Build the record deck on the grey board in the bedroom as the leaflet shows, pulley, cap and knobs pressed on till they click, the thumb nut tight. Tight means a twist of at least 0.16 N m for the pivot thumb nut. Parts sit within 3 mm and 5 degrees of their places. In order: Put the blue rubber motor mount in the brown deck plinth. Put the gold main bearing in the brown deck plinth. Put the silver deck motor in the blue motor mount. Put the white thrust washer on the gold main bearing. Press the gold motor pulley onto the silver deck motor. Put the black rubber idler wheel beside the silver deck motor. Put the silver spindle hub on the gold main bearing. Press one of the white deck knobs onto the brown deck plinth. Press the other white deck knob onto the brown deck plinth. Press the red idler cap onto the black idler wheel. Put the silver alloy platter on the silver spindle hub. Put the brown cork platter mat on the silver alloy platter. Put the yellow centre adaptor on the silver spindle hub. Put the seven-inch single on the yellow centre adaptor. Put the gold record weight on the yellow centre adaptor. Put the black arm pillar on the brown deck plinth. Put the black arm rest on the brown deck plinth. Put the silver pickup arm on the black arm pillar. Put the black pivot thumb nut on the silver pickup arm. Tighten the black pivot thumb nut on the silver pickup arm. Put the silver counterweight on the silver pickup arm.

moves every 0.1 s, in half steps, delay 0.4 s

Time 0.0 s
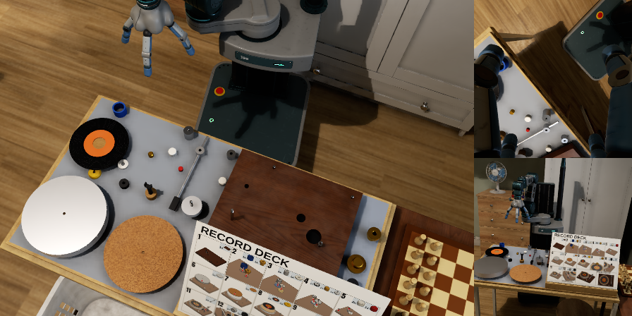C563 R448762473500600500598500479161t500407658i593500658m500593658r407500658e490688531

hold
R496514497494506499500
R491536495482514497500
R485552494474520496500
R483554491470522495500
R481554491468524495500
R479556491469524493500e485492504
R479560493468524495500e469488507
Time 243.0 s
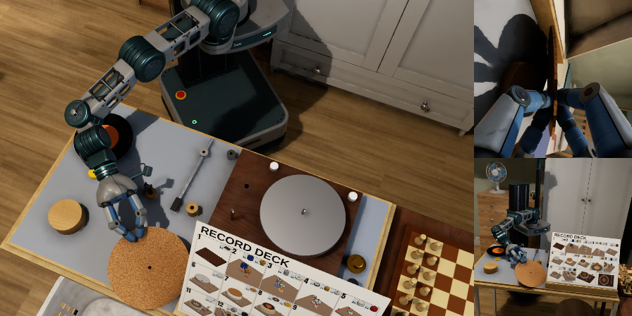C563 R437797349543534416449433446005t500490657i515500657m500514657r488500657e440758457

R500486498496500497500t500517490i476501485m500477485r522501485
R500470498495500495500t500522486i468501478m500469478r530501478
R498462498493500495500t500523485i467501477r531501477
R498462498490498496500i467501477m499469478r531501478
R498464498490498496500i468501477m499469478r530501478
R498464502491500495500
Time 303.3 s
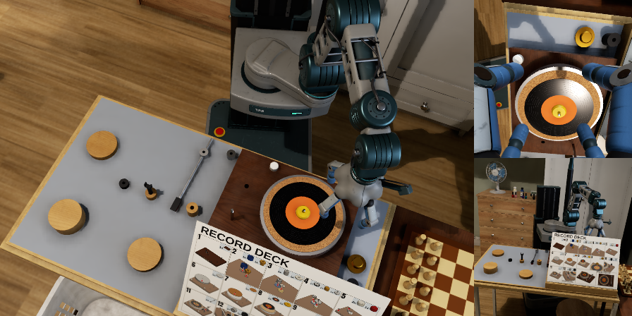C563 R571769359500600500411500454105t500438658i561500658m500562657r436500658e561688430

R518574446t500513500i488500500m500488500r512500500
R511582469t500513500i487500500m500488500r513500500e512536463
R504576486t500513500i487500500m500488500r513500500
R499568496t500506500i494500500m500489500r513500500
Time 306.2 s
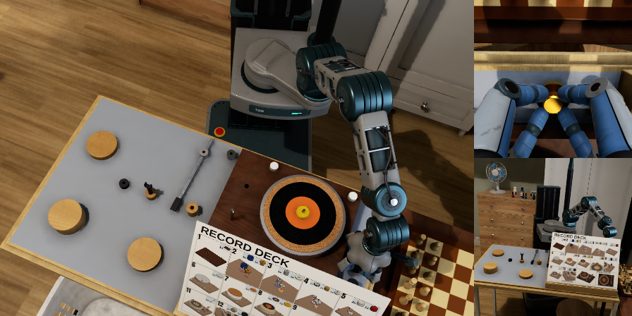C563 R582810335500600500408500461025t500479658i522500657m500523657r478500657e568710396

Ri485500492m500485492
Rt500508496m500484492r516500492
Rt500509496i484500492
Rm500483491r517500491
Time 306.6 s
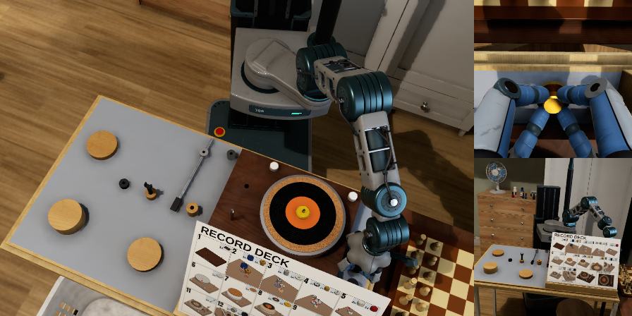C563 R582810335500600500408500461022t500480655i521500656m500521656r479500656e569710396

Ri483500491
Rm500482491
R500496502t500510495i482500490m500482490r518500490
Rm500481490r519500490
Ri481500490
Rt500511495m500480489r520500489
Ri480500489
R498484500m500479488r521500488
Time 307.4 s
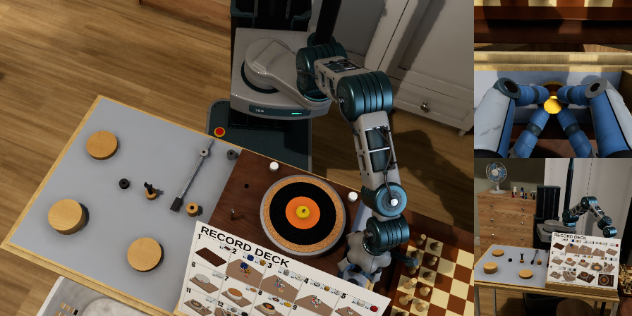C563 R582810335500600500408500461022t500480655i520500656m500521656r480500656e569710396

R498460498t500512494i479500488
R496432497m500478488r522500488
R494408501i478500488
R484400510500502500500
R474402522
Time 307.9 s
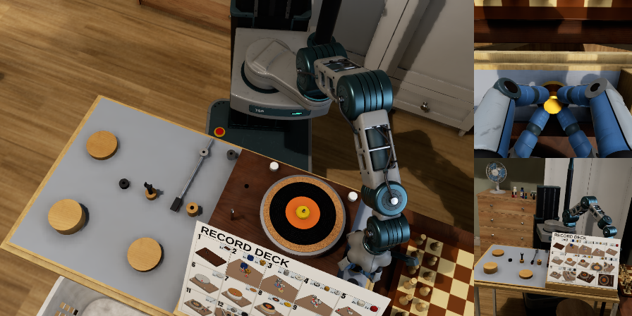C563 R582808335500600500408500461022t500480655i520500656m500521656r480500656e568710397

R458416538
R440434549
R426456559e476464563
R420476560
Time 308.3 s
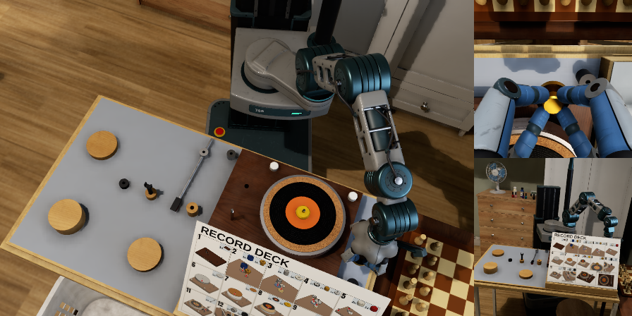C563 R580790336501600500408500462022t500480655i520500656m500520656r480500656e566703402

R421492563
R424504559
R431508554
R442508546
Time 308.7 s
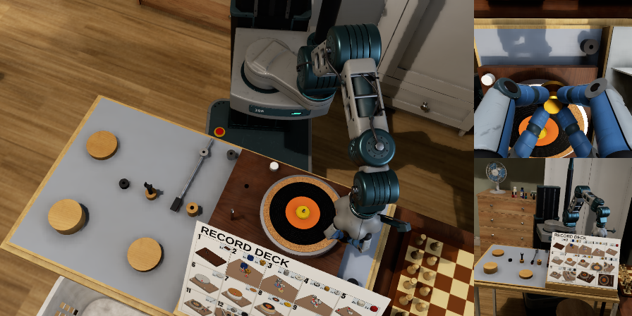C563 R569778345501600499408500462022t500480655i520500656m500520656r480500656e561694415

R456512534
R470516524
R482516513
R491512507
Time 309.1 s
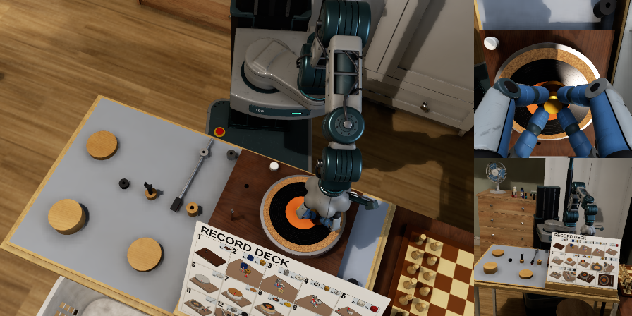C563 R554778358501600499408501462022t500480655i520500656m500520656r480500656e557689426

R495506503
hold
hold
R500498500
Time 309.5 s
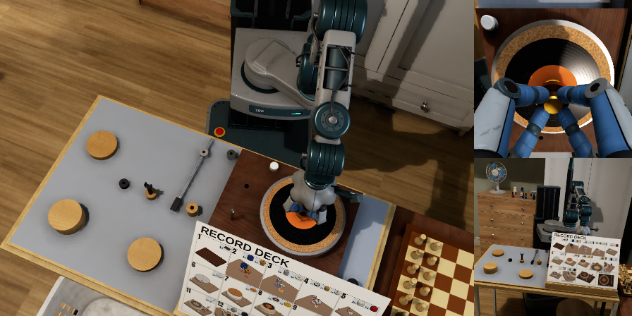C563 R546781363501600500408501462022t500480655i520500656m500520656r480500656e555688429

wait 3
R500502500
R500506500
R500510500
R500508498
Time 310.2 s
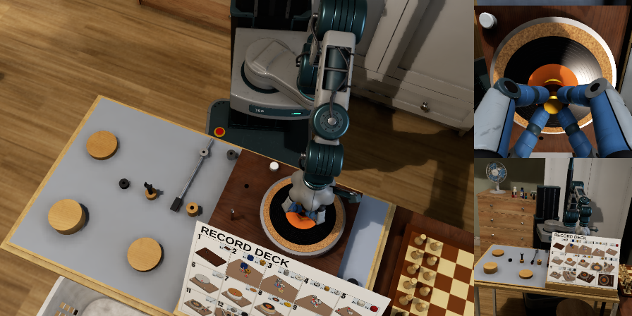C563 R546782363500600500408500462022t500480655i520500656m500520656r480500656e555688429

R500508500
R502508500
R502508500
R500508500t500509496i483500491m500483491r517500491
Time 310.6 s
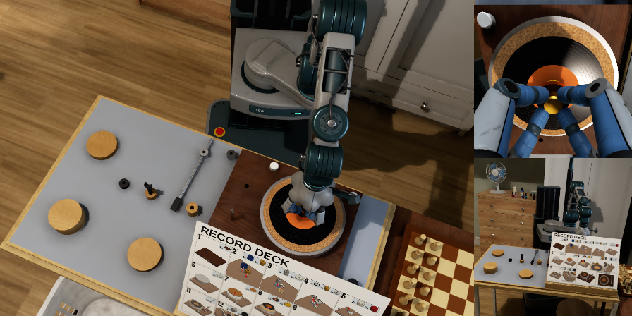C563 R546784363500600500408500462022t500480655i520500656m500520656r480500656e555688428

Rt500503498i494500497m500494497r506500497
Rt500499500i501500500m500501500r499500500
Rt500497500i503500500m500503500r497500500
Rt500497500i503500500m500503500r497500500
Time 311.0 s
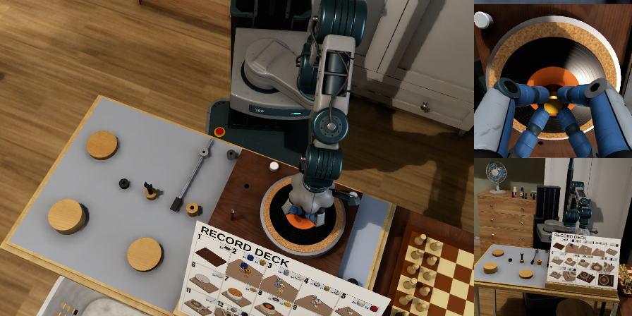C563 R546786363500600500408500462022t500480655i520500656m500520656r480500656e555689427

hold
Rt500499500m500502500r498500500
Rt500498501i503500501m500503501r497500501
Rt500497501i503500501m500503501r497500501
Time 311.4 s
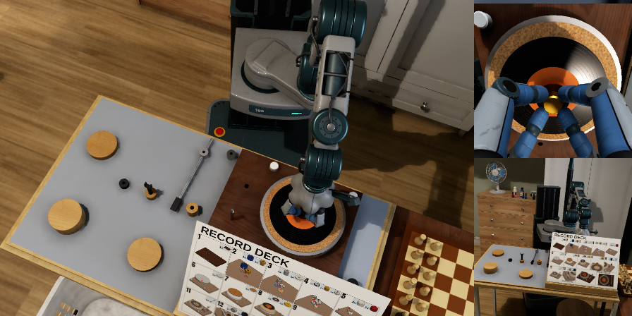C563 R546786363500600500408500462025t500478655i522500656m500522656r478500656e555689427

Rt500496501i503500501m500503501r497500501
Rt500497501i503500501
Rr498500501
Rt500499501
R500502500m500501500
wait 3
R500472498
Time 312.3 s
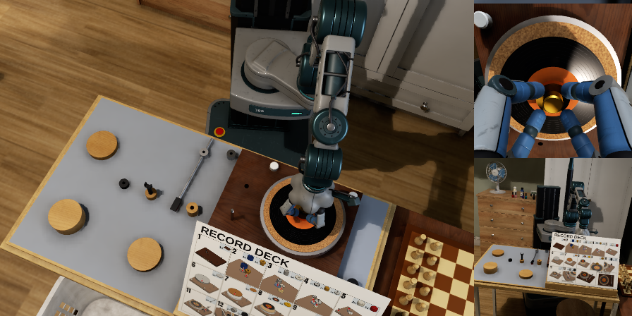C563 R546786363500600500408500462037t500471657i528500657m500527657r472500658e555689427

R505448491t500499500i501500500m500501500r499500500
R526456464498500502500
R547484434493500503500
R559512418491500505500i501500500
R562526414489500504500
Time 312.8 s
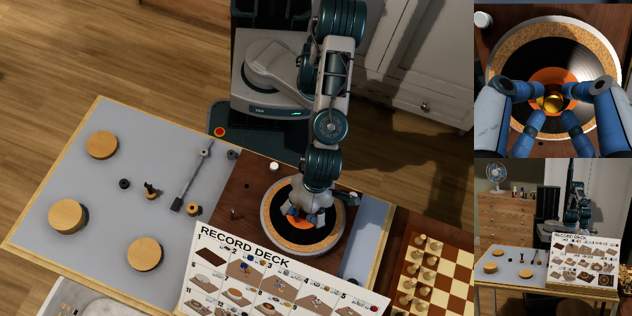C563 R546784363500600500408500462038t500471658i528500657m500528657r472500658e555688428

R562532413490500502500
R560534410490500502500
R558536414490500502500
R555536421490500502500
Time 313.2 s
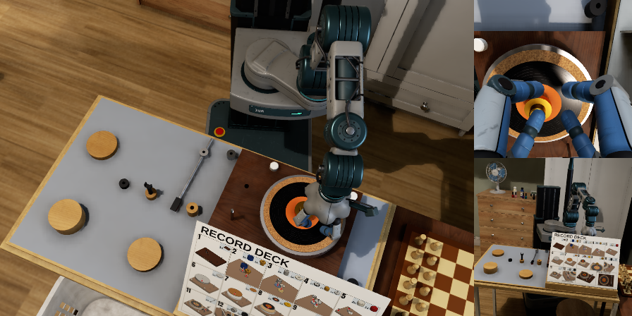C563 R554780351498600496408497462040t500470658i529500657m500529657r471500658e557690421

R546542438491500503500
R535546455
R523544469
R513536480
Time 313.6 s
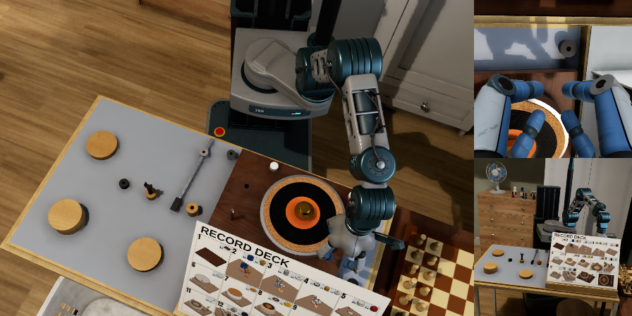C563 R567787333496599490408492462040t500470658i529500657m500529657r471500658e562698407

R506524487
R505512493
R502506498
hold
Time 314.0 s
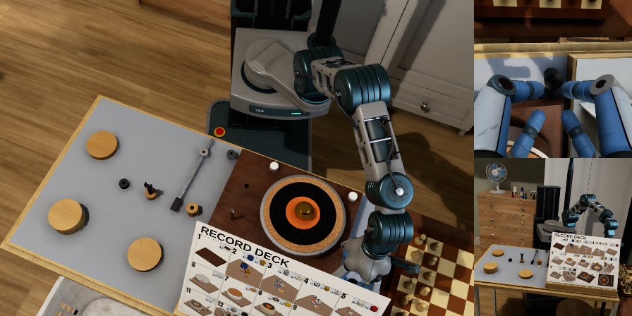C563 R575795323494599488408490463040t500470658i530500657m500529657r471500658e567707397

hold
hold
R500520500e506512499
R502540500
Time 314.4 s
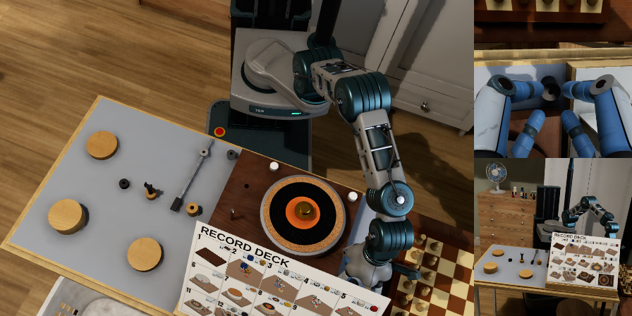C563 R576799320494599487408490463040t500470658i530500657m500529657r471500658e567709395

R504546501
R500540502
R500524502
hold
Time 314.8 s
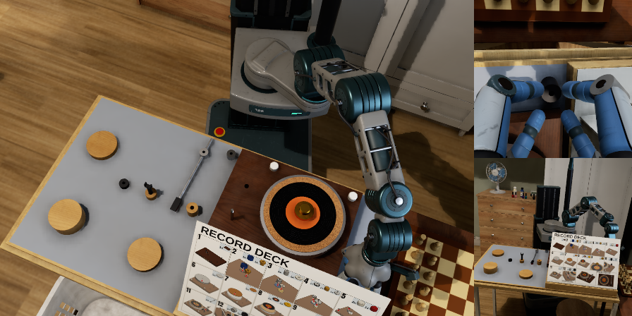C563 R576802321494599487408490463040t500470658i530500657m500529657r471500658e568710395

hold
Rt500505500i495500500m500495500r506500500
Ri490500500m500490500
Rt500505500m500494500
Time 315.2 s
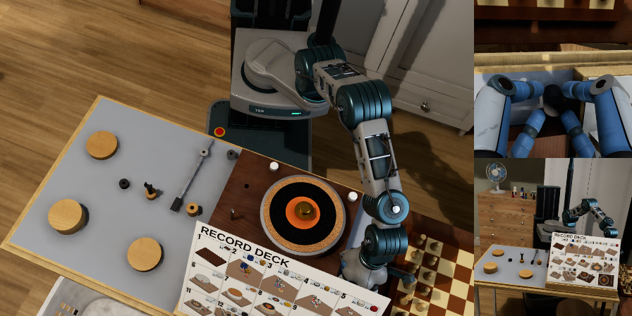C563 R577809321494599487408490463040t500470658i530500657m500529657r471500658e568713393

Rt500505500i495500500m500496500r506500500
Rt500505500i501500500m500501500r502500500
Rt500502499i496500498m500496499r505500498
Rt500505497i489500495m500490496r510500495
Rt500505496i486500494m500487494r512500494
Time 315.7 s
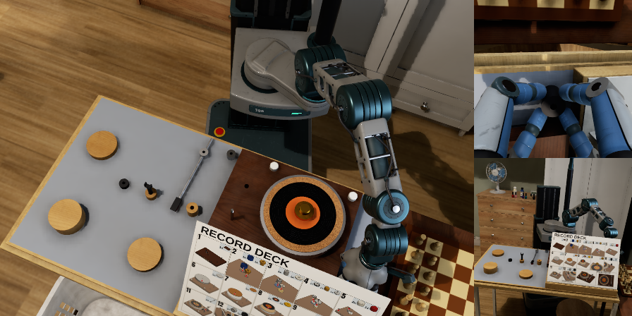C563 R577809321494599487408490463031t500475658i524500657m500524657r475500658e568713393

Ri488500495m500489495
hold
Rt500505498
hold
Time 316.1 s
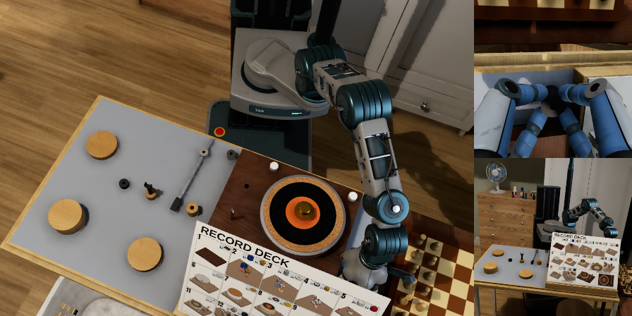C563 R577809321494599487408490463027t500477657i522500657m500523657r477500658e568713393

hold
R498472500
R496442501
R480418511
R458414522
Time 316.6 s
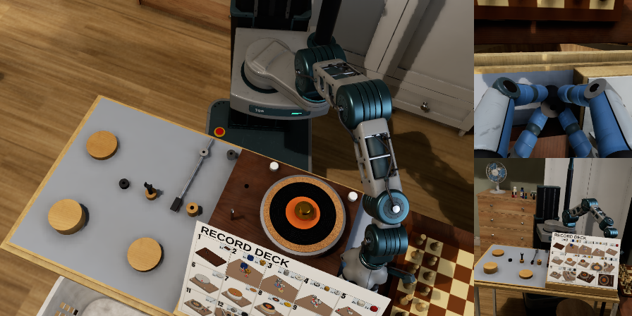C563 R577809321494599487408490463025t500477656i522500657m500522657r478500657e568713393

R432428536500500500500t500506498i487500495m501488495r512500495
R416446548t500507498i486500494m501486494r514500494
R411460549t500508497i484500493m501485493r515500493
R412468547m501485493
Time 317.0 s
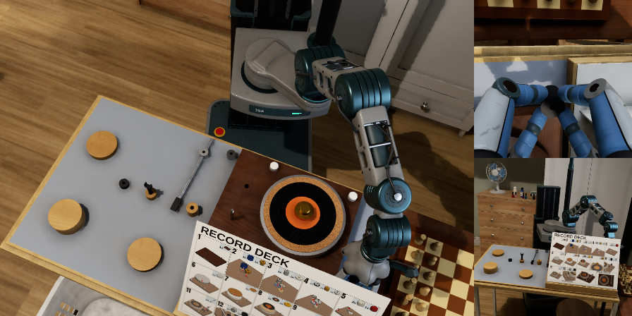C563 R574796322494599486408490463025t500477656i522500657m500522657r478500657e567708397

R410472547m501485493
R407470548m501485493
R411468551
R413466553
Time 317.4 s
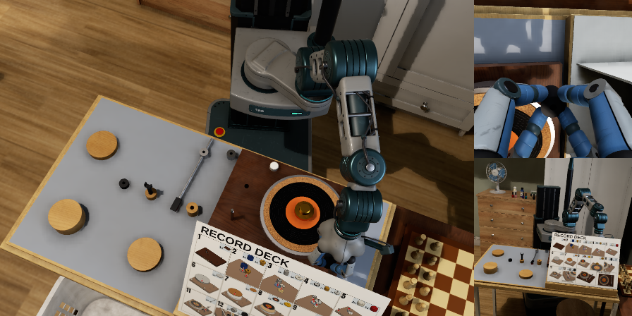C563 R557785332495599486408490463025t500478657i521500657m500521657r478500657e559697407

R411462555
R407460554
R405462550
R406468544
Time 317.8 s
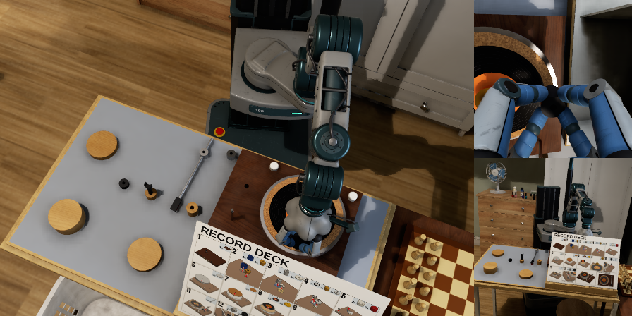C563 R538779342495599486408490462025t500478657i521500657m500521657r478500657e552691417

R410484543e484498512
R419504542
R438524533
R454538523
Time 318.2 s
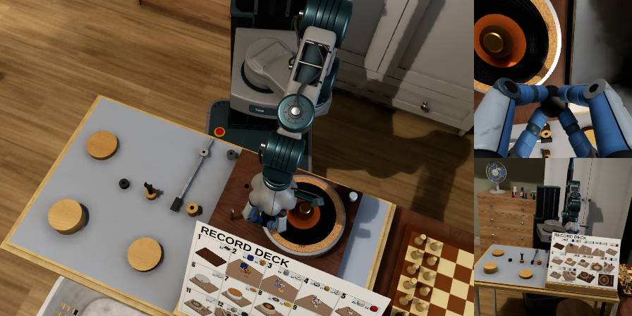C563 R521772352495599486408490463025t500478657i521500657m500521657r478500657e547687427

R472540514t500504498i489501495m501489495r511501495
R485534508t500505498i488501494m501488494r512501494
R493522503t500506497i486501493m501486493r514501493
R498512502t500504498i489501495m501489495r511501495
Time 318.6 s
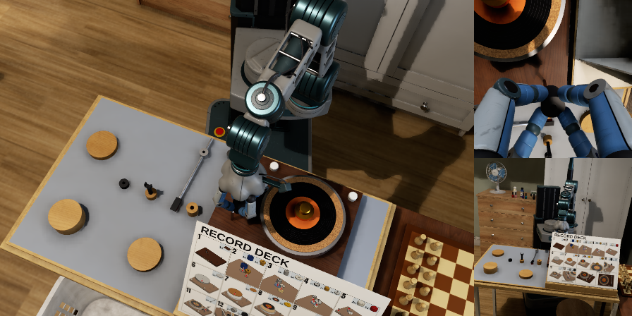C563 R503773361495599486408490462025t500478657i521500657m500521657r478500657e543687429

Ri489501495m501489495r510501495
Ri489501495m501489495r510501495
Ri489501495m501489495r510501495
hold
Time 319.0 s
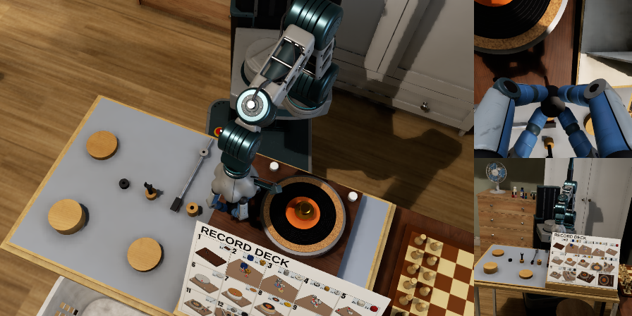C563 R500779363495599487408490463025t500478657i521500657m500521657r478500657e541687427

hold
R500502500504500499500
R500504500507500497500
R498506498
R500508500
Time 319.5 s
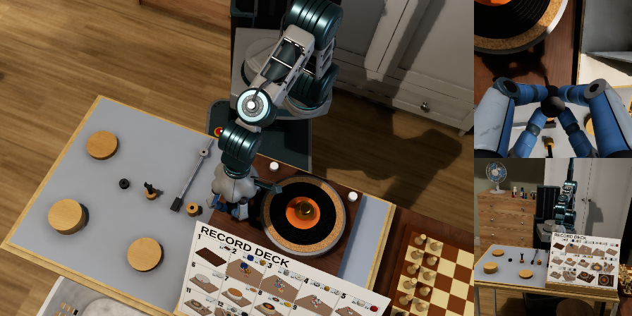C563 R500779363494599486408490463025t500477657i521500657m500521657r477500657e541687427

R500510500i489501495m501489495r510501496
R500510500i489501495m501489495r510501496
R500510498i489501495m501489495r510501496
R500508500i489501495m501489495r510501496
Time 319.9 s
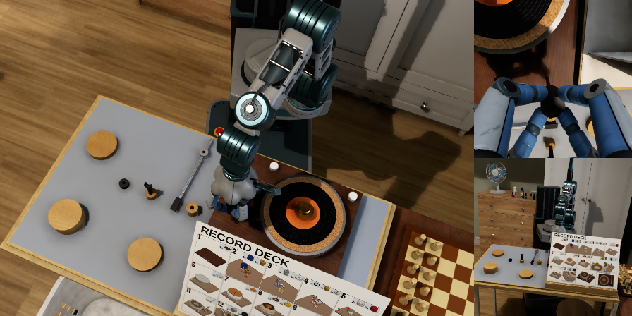C563 R500780363496599489408492462025t500477657i521500657m500521657r477500657e540688425

R500506500i489501495m501489495r510501496
Ri489501495m501489495r510501496
Ri489501495m501489495r510501496
Ri489501495m501489495r510501496
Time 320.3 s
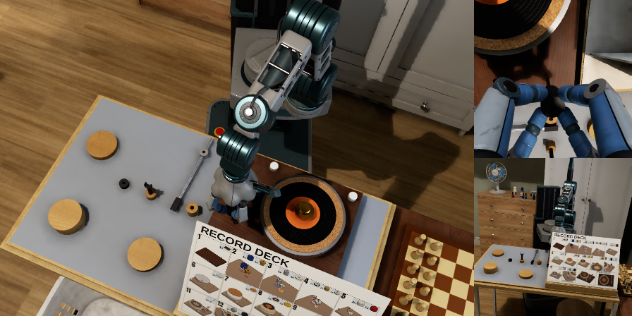C563 R500782363496599489408492462025t500477657i521500657m500521657r477500657e539688424

R498502500i489501495m501489495r510501496
R496520499i489501495m501489495r510501496
R496540497i489501495m501489495r510501496
R498552498i489501495m501489495r510501496
R498554500i489501495m501489495r510501496
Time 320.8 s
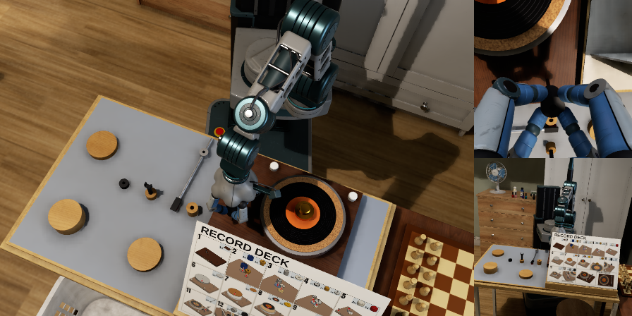C563 R500783363496599489408492462025t500477657i521500657m500521657r477500657e539688424

R500548500t500506498i487501494m501487494r512501495
R502540500t500505499i490501496m501490496r510501496
R504522501t500501500i497500499m500497499r503500499
R502508500t500499500i501500500m500501500r499500500
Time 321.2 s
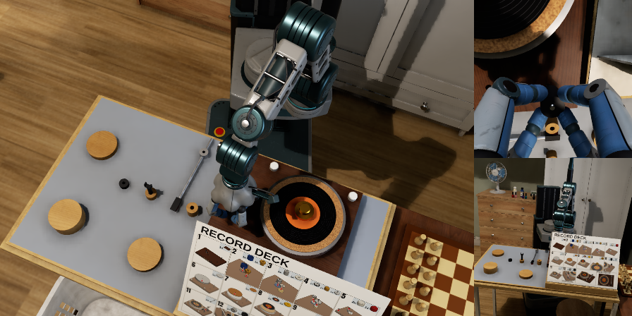C563 R500792363496599490408492462025t500477657i521500657m500521657r477500657e537689421

Rt500496500i503500500m500503500r497500500
Rt500495500i505500500m500505500r495500500
Rt500493500i508500500m500508500r493500500
Rt500496500m500506500r495500500
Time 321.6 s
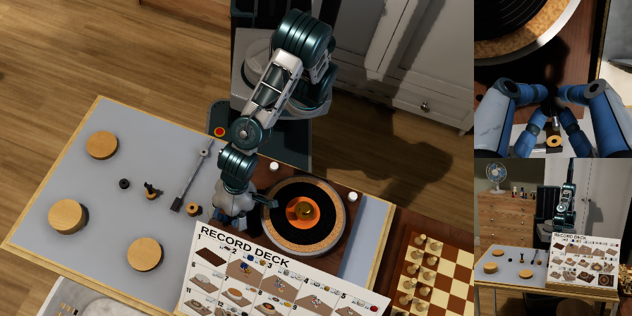C563 R500798363496599489408492462026t500477657i522500657m500522657r477500657e535691418

Ri504500500
hold
hold
R500474502t500504500i495500500m500495500r505500500
